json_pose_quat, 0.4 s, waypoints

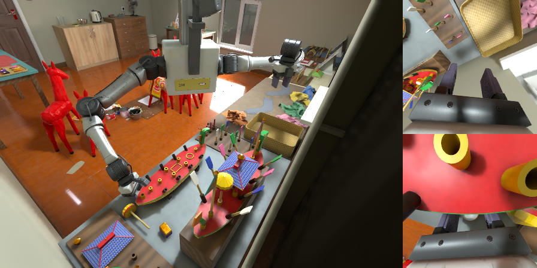R 547 -352 763, 11 32 -94, 94 -34 0, 50. L 331 400 1170, 0 0 -100, 0 100 0, 50. Base. Camera 1125 -225 1552, -76 21 -62, 24 97 4
{"right": {"position": [0.547, -0.352, 0.763], "rotation": [0.101, -0.807, -0.564, -0.141], "gripper": 0.050}, "left": {"position": [0.331, 0.400, 1.170], "rotation": [0.002, 0.002, 1.000, 0.000], "gripper": 0.050}, "base": [0.000, 0.000, 0.000]}

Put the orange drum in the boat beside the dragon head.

{"right": {"gripper": 0.000}}
